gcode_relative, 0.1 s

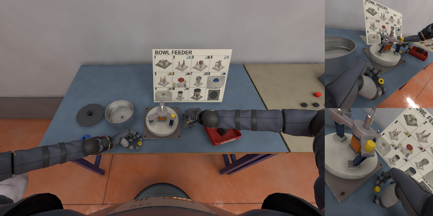R 489 -144 17, -1 0 -100, 94 34 -1, 30, tips 15 24 124, 23 69 125, 6 69 126, -10 40 66, -22 39 60. L 374 119 14, -20 -74 -65, -97 26 0, 14, tips 15 -26 124, 15 -67 125, 7 -43 75, -10 -40 66, -21 -39 59. Base. Head 0 55. Camera 122 0 679, 57 0 -82, 0 -100 0

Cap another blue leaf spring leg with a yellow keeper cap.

T1 G91 G1 X0.0 Y0.0 Z0.0 A0.0 B0.0 C0.0 S31.3
T2 G91 G1 X0.0 Y0.0 Z0.0 A0.0 B0.0 C0.0 S8.1
T2 M100 (thumb) -0.1 -1.9 -0.3
T2 M100 (index) -0.3 1.5 0.3
